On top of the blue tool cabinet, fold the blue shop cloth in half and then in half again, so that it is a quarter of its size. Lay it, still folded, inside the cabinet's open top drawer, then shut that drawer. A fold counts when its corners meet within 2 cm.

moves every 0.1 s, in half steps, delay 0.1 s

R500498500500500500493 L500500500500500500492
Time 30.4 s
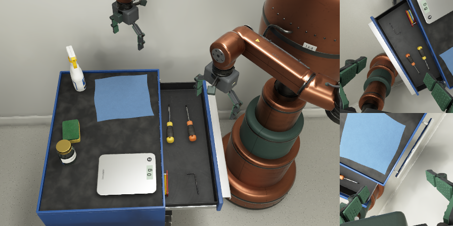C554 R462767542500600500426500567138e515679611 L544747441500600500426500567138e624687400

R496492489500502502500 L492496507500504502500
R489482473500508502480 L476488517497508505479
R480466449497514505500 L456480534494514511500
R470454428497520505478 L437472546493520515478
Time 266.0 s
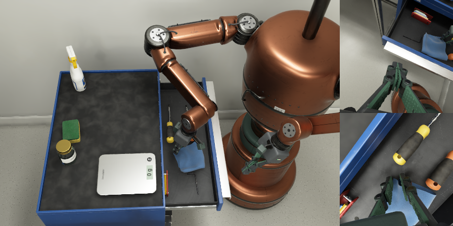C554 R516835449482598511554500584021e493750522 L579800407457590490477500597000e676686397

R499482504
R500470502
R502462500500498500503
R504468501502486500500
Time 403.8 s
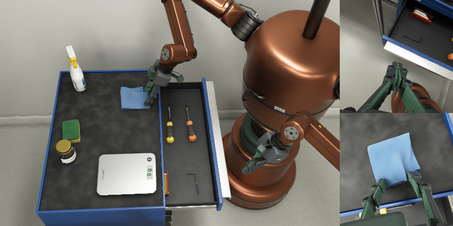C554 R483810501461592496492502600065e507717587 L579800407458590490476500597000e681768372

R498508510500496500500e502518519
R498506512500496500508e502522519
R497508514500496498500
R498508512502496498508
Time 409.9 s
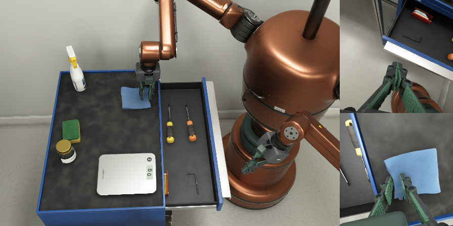C554 R481810501493600499401493486022e505718586 L579800407458590490476500597000e681768372

R494508501500500498493
R494508501
hold
R498508502
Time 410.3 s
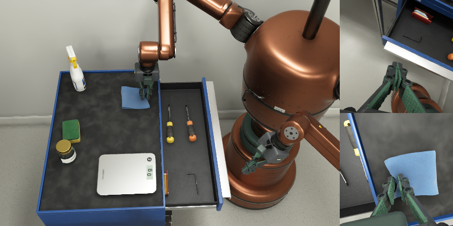C554 R480810501493600499401493486012e505718585 L579800407458590490476500597000e681768372

hold
hold
hold
R498504502500502500494
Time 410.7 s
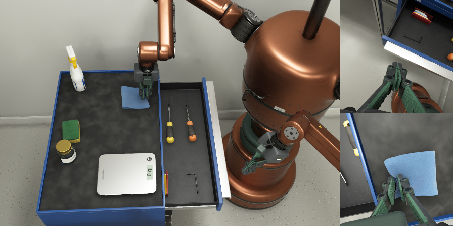C554 R480810501493600499401493486012e505718585 L579800407458590490476500597000e681768372

R498500502500502500494
R498500502500502500495
hold
hold
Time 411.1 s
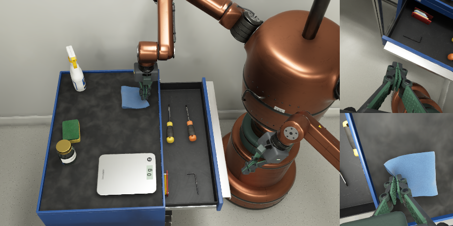C554 R479810501493600499401493487003e505718585 L578800407458590490477500597000e681768372

R500496500e501492494
R496484499501500496500
R492468498502498492500
R488458500502498490500
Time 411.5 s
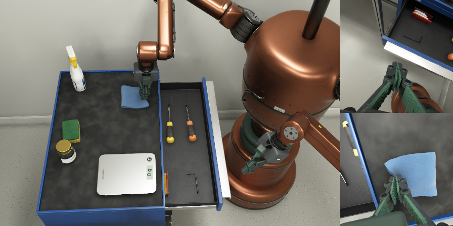C554 R479810501494600499401494487003e505717585 L578800407458590490476500597000e681768372

R490458500502500488500
R492470498
hold
hold
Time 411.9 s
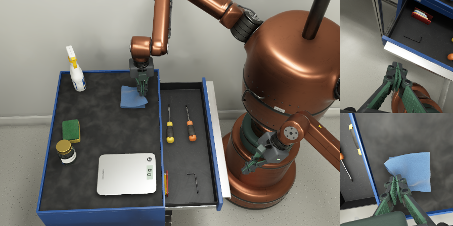C554 R477803501500600500401500487003e505716584 L578800407458590490476500597000e681768372

hold
R489484502500504500500
R475468501500508500500
R463456502500512500500
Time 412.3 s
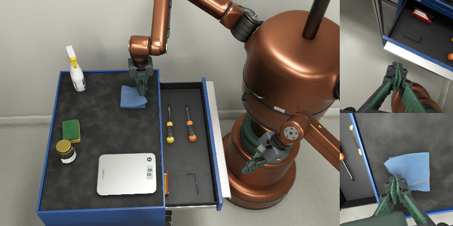C554 R477802501500600500401500487003e505716583 L578800407458590490476500597000e681768372

R455454501500512500500
R447454501
R439458499
R433464500500502502500
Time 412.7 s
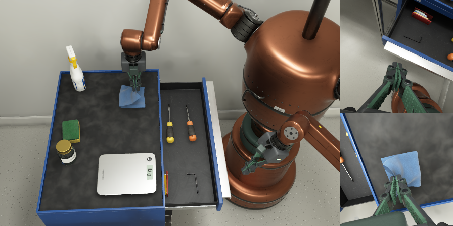C554 R469794501500600500400500494003e505714582 L578800407458590490476500597000e681768372

R429474499e492486468
R427486499
R429498499
R435510499
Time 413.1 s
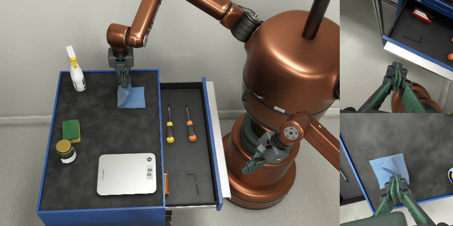C554 R457789501500600500400500495003e504712577 L578800407458590490476500597000e681768372

R443518500
R453522500
R461522500
R475516501
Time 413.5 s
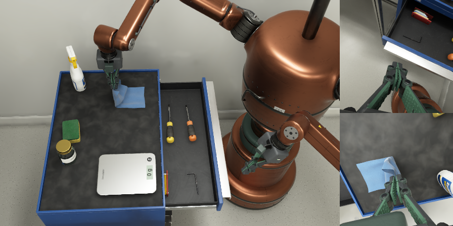C554 R447792500500600500400500494003e502713570 L578800407458590490476500597000e681768372

R488508500
hold
hold
hold
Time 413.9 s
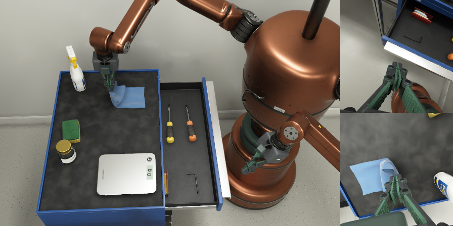C554 R443794500500600500400500495003e501714568 L578800407458590490477500597000e681768372

R484502499500500510500
R470506498500500520500
R460512498498500528500
R458516497498500530500
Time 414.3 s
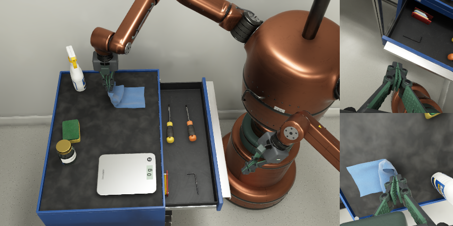C554 R441794500495600500400495495003e501714569 L578800407458590490476500597000e681768372

R462520496499500526500
R466524495500500520500
R470526496499500516500e497502495
R472528496499500514500
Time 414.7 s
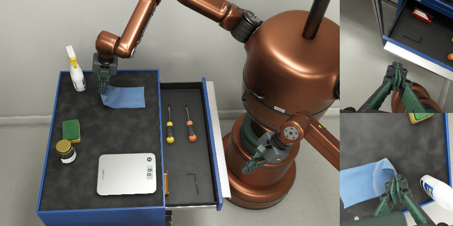C554 R434798499480598499402480495003e501715570 L578800407458590490476500597000e681768372

R474528499498500512500
R478526497500500510500
R486518499498500508500
hold
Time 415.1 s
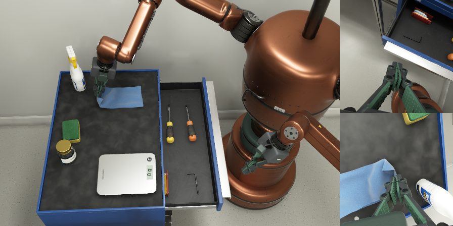C554 R430803499473596499404473495003e500716569 L578800407458590490476500597000e681768372

hold
hold
R500500500
hold
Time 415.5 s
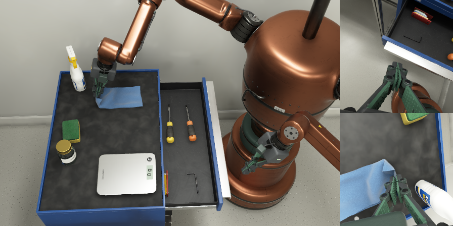C554 R429804499471596498405471495003e500716569 L578800407458590490477500597000e681768372

R496500499502498502500
R488498498501496506500
R481498494500492512500
R477498493499492514500
R477498493499492514500
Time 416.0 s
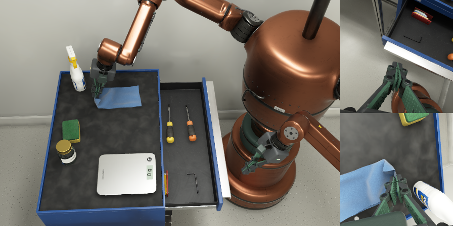C554 R427804498468595498406468493003e500717569 L578800407458590490476500597000e681768372

R479498494499492514500e496514507
R489492494e499514514
R502480498499496506500e504506519
R516466503
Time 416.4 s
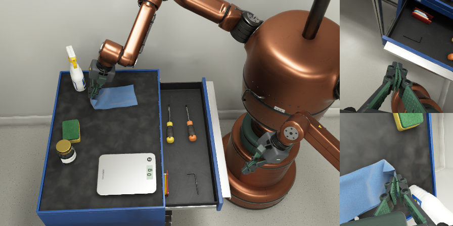C554 R424804497461592496409461489003e499718570 L578800407458590490476500597000e681768372

R526458503
R534454503
R540456504
R546460505
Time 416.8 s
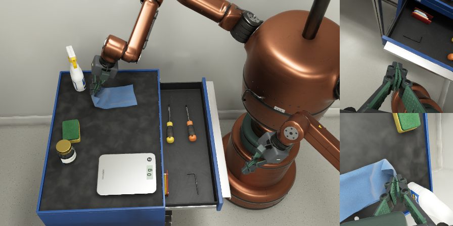C554 R427797497460591495409459488003e501718575 L578800407458590490477500597000e681768372

R552466507502500502500
R558474506501500504500
R560484506499500506500
R562494507498500508500
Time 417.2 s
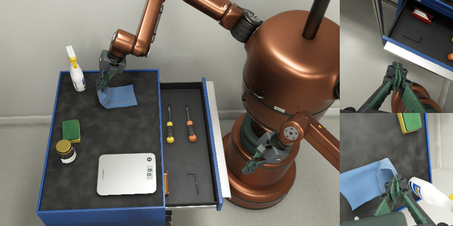C554 R436791498458591495410458488003e504717581 L578800407458590490477500597000e681768372

R562502509500500512500
R560512508499500516500
R558518506498500518500
R554524505498500518500
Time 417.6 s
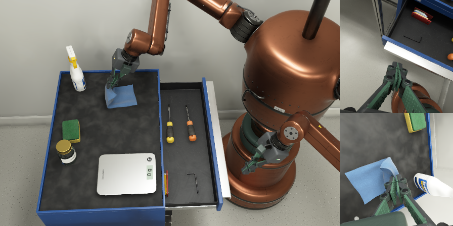C554 R446791500452588494413452488003e506719588 L578800407458590490477500597000e681768372

R550528504498500520500
R544530505498500518500
R536528503497500516500
R526522503498500512500
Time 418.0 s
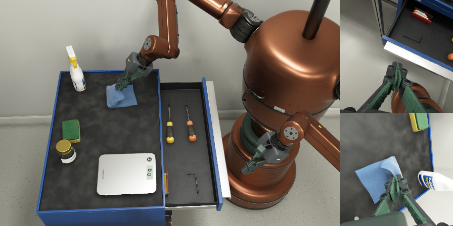C554 R455795501442581493420442489003e507722592 L578800407458590490477500597000e681768372

R514512501
hold
hold
hold
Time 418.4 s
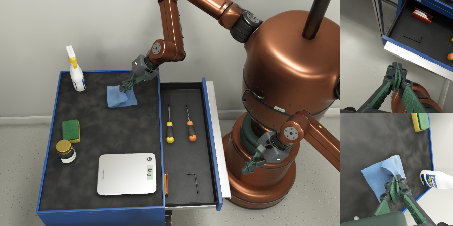C554 R458798501438578492423437490003e507723592 L578800407458590490476500597000e681768372

R509510506500494502500
R516518510499488506500
R523528515498486508500
R526530514498486508500
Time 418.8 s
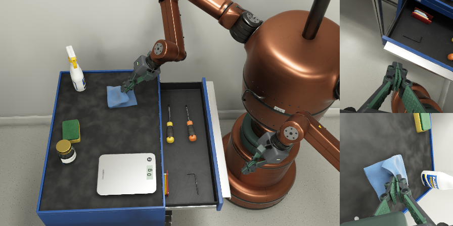C554 R460800502437577490424436487003e508724594 L578800407458590490477500597000e681768372

R522528511499490506500
R521528506
R517524506
R516522503
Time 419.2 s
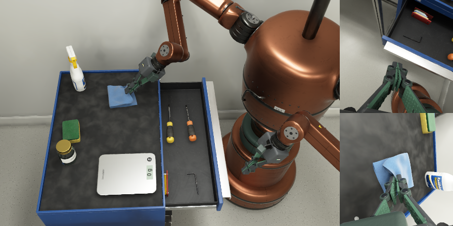C554 R463805504435574486427433484003e510726597 L578800407458590490476500597000e681768372

R512514502
R506508501
hold
hold
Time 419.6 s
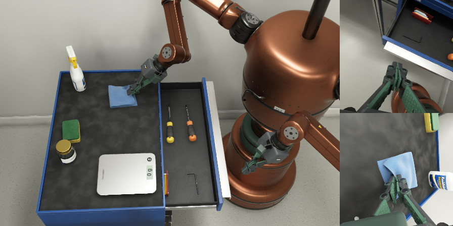C554 R465808504435575486427433484003e509726597 L578800407458590490476500597000e681768372

hold
R504498501
R506498501500500498500
R508498502501500496500
R508498502501500494511
hold
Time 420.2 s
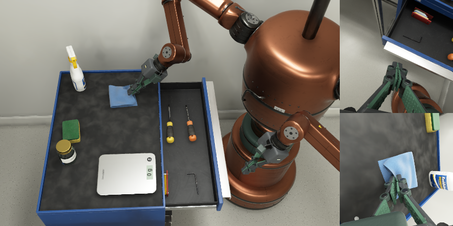C554 R466808504436575486427434483003e509726597 L578800407458590490477500597000e681768372

hold
hold
hold
R506498501501500496500
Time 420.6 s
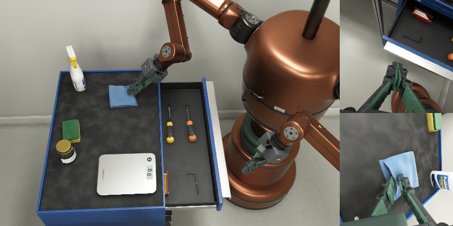C554 R466808505437577486425436483014e510726598 L578800407458590490476500597000e681768372

R512498502502500492500
R518498504502500488500
R523498505503500484500e507492504
R527496508504500482500e509490506
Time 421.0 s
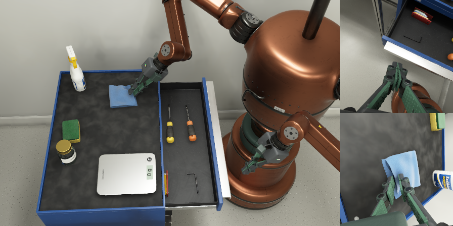C554 R468807505441580487422439482014e510726598 L578800407458590490476500597000e681768372

R527490506504500478500
R525482505505500477500
R520472504506500473500
R508462502506500471500
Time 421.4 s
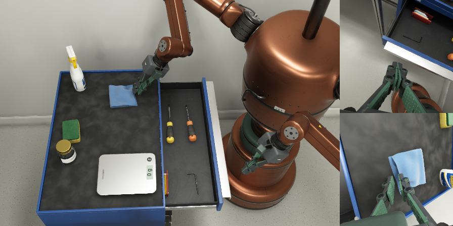C554 R473806506451587489416450481014e511725599 L578800407458590490476500597000e681767372

R498454500507500469500
R490460498507500469500
R489468496506500473500
R493482496
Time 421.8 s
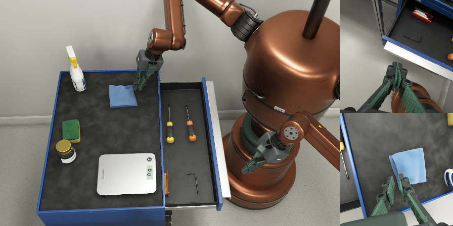C554 R472799506468594493408467479014e512723599 L578800407458590490476500597000e681768372

R496490497502500492500
hold
hold
hold
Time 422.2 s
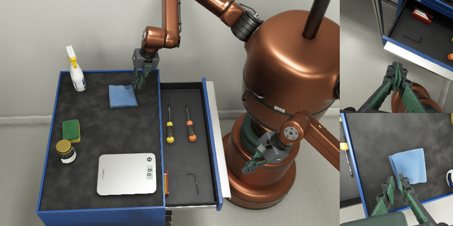C554 R472797506473596494406472479014e511721596 L578800407458590490476500597000e681768372

R488504500506480491503
R476508499512462482504
R464510497517446475500
R460510496518440473500
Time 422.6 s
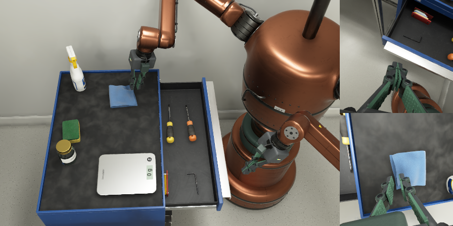C554 R469798506480598495409479465018e510720595 L579800407458590490476500597000e681767372

R458510495518438471500
R460512498518436471504
R460512498520436472500
R464516499517440475500
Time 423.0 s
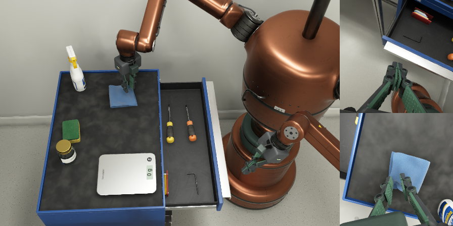C554 R462800505498600502426500433022e505715583 L578800407458590490476500597000e681767372

R474522499514458482500
R484530501508476491500
R494534501
R498534502
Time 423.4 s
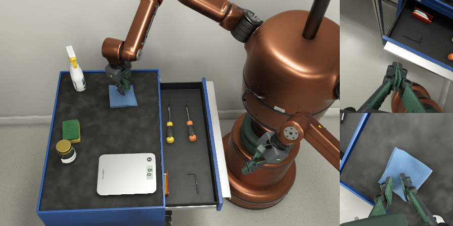C554 R457804505507599510444512418022e501714570 L578800407458590490476500597000e681767372

R500530500
R500524500
R500516500
R502508502498500500509
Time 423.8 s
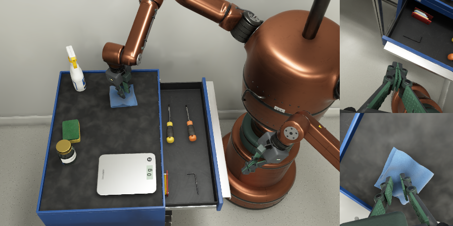C554 R457809505506599511445512417022e500715569 L578800407458590490476500597000e681767372

R503506505498500502500
R506506509496500501518
R508508512493500505500
R509508514491500506514
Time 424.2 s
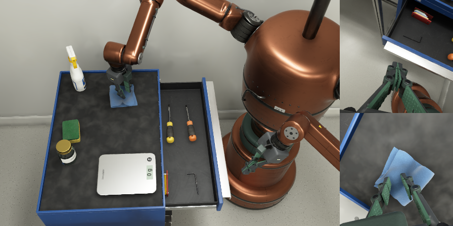C554 R457809505505599509445510417037e500716570 L579800407458590490476500597000e681768372

R511508517490500508500
R511508517491502506510
R509508514493500505500
R508508512496500501508
